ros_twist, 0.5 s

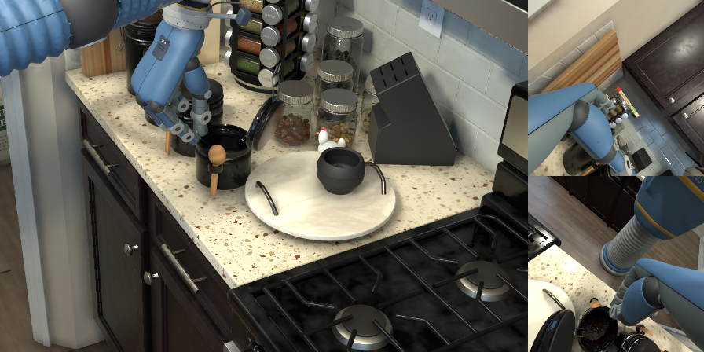R 768 23 1038, 42 7 -91, -90 -7 -42, 0, tips 27 63 198, 30 85 200, 11 72 101, -19 69 90. L 702 307 1175, 74 -68 -2, -68 -73 -9, 154, tips 26 17 196, 37 -167 199, 7 -168 200, -22 -169 194. Camera 128 -1282 1891, 44 71 -55, 87 -50 5

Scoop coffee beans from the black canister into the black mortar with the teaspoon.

right_twist: {linear: {x: 0.036, y: -0.006, z: -0.004}, angular: {x: 0.02, y: -0.09, z: 0.01}}
right_gripper: {position: 0.000}
right_thumb: {thumb_x: 0.000, thumb_y: 0.000, thumb_z: 0.000}
right_index: {index_x: 0.000, index_y: 0.000, index_z: 0.000}
right_middle: {middle_x: 0.000, middle_y: 0.000, middle_z: 0.000}
right_ring: {ring_x: 0.000, ring_y: 0.000, ring_z: 0.000}
left_twist: {linear: {x: 0.001, y: 0.000, z: -0.001}, angular: {x: 0.00, y: 0.00, z: 0.00}}
left_gripper: {position: 0.154}
left_thumb: {thumb_x: 0.000, thumb_y: 0.000, thumb_z: 0.000}
left_index: {index_x: 0.000, index_y: 0.000, index_z: 0.000}
left_middle: {middle_x: 0.000, middle_y: 0.000, middle_z: 0.000}
left_ring: {ring_x: 0.000, ring_y: 0.000, ring_z: 0.000}
